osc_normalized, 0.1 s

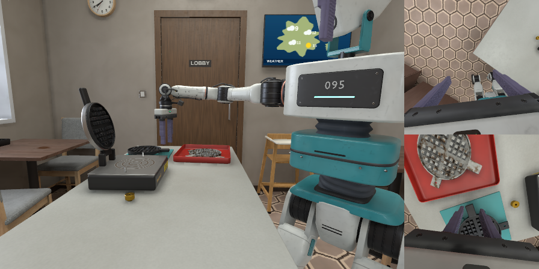R 204 -740 80, 0 1 -100, 94 35 0, 48. L 475 157 387, 0 0 -100, 0 -100 0, 128. Base. Camera 829 217 290, -67 -73 -15, -74 67 1

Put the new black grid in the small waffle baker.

[0.016, -0.027, -0.024, 0.013, 0.005, 0.169, 0.26, 0.000, 0.000, 0.000, 0.000, 0.000, 0.000, -1.00, 0.000, 0.000, 0.000]
